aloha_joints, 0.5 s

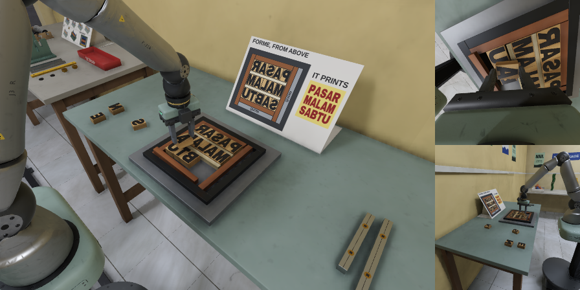R joints 0 22 4 115 -1 43 -71, 489 25 94, 0 1 -100, 97 -26 0, 49. Torso joints 484. Base. Camera 112 -468 587, 56 51 -66, 67 -74 -1
[0.001, 0.379, 0.063, 2.007, -0.026, 0.756, -1.233, 0.44, 0.484, 0.000, 0.000, 0.000]

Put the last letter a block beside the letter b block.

[0.170, 0.372, 0.046, 2.067, -0.023, 0.701, -1.672, 0.34, 0.485, 0.000, 0.000, 0.000]
